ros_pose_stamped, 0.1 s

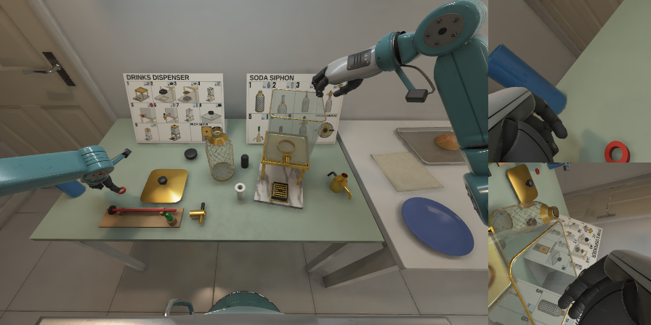R 592 -226 1120, 56 -10 -82, 18 98 1, 24, tips 15 27 124, 21 67 126, 4 66 125. L 481 480 816, -1 0 -100, -26 -97 0, 23, tips 16 -20 106, 17 -74 107, 6 -44 74. Base. Head 0 50. Camera 141 0 1369, 64 0 -77, 0 -100 0
right_pose: {position: {x: 0.5915, y: -0.2255, z: 1.1201}, orientation: {x: 0.088, y: 0.950, z: -0.024, w: 0.298}}
right_gripper: {position: 0.0241}
right_thumb: {thumb_x: 0.0148, thumb_y: 0.0271, thumb_z: 0.1243}
right_index: {index_x: 0.0210, index_y: 0.0665, index_z: 0.1255}
right_middle: {middle_x: 0.0037, middle_y: 0.0660, middle_z: 0.1252}
left_pose: {position: {x: 0.4815, y: 0.4797, z: 0.8164}, orientation: {x: 0.991, y: -0.131, z: -0.003, w: 0.001}}
left_gripper: {position: 0.0234}
left_thumb: {thumb_x: 0.0161, thumb_y: -0.0202, thumb_z: 0.1062}
left_index: {index_x: 0.0166, index_y: -0.0736, index_z: 0.1071}
left_middle: {middle_x: 0.0062, middle_y: -0.0435, middle_z: 0.0743}
base: {forward: 0.0000, left: 0.0000, turn_left: 0.000}
head: {pan: 0.000, tilt: 0.874}

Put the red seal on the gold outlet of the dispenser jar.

right_pose: {position: {x: 0.5917, y: -0.2255, z: 1.1199}, orientation: {x: 0.088, y: 0.950, z: -0.024, w: 0.298}}
right_gripper: {position: 0.0245}
right_thumb: {thumb_x: 0.0149, thumb_y: 0.0270, thumb_z: 0.1243}
right_index: {index_x: 0.0209, index_y: 0.0664, index_z: 0.1255}
right_middle: {middle_x: 0.0037, middle_y: 0.0661, middle_z: 0.1251}
left_pose: {position: {x: 0.4826, y: 0.4796, z: 0.8155}, orientation: {x: 0.991, y: -0.133, z: -0.003, w: 0.000}}
left_gripper: {position: 0.0243}
left_thumb: {thumb_x: 0.0158, thumb_y: -0.0193, thumb_z: 0.1065}
left_index: {index_x: 0.0167, index_y: -0.0736, index_z: 0.1069}
left_middle: {middle_x: 0.0062, middle_y: -0.0436, middle_z: 0.0750}
base: {forward: 0.0000, left: 0.0003, turn_left: 0.000}
